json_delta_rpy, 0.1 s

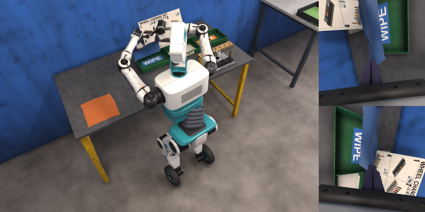R 646 -179 1021, 52 -6 -85, 85 -10 52, 3. L 668 17 1012, 51 -5 -86, -85 9 -51, 3. Base. Camera -932 692 2264, 58 -30 -76, -54 -84 -8

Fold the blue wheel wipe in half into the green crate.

{"right": {"position": {"x": 8.9, "y": -12.8, "z": -3.6}, "rotation": {"roll": -0.2, "pitch": -0.7, "yaw": 0.0}, "grip": 0.00}, "left": {"position": {"x": 8.9, "y": -11.8, "z": -3.6}, "rotation": {"roll": -0.1, "pitch": -0.9, "yaw": 0.0}, "grip": 0.03}}
